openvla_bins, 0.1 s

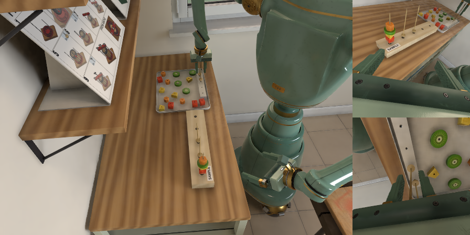R 136 -260 1420, 6 69 72, -100 7 2, 32. L 281 167 898, -58 -13 81, 73 -52 44, 110. Camera 1719, -6 -69 -72

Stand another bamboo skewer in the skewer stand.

128 128 128 128 128 128 0 128 128 128 128 128 128 255
